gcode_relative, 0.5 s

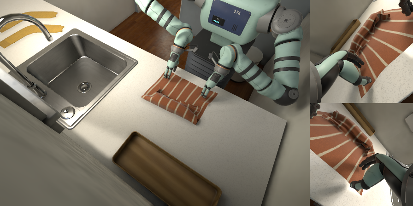R 424 -86 933, 1 0 -100, 100 5 1, 48, tips 13 9 104, 18 70 105, 3 70 105. L 410 114 934, 1 0 -100, -100 -5 -1, 40, tips 12 -13 105, 18 -66 106, 3 -65 105. Base. Camera 924 199 1606, -39 -31 -87, -62 78 0

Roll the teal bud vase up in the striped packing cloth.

T1 G91 G1 X9.2 Y0.3 Z-11.9 A0.0 B0.0 C0.0 S48.1
T2 G91 G1 X5.7 Y0.1 Z-11.5 A0.0 B0.0 C0.0 S47.1
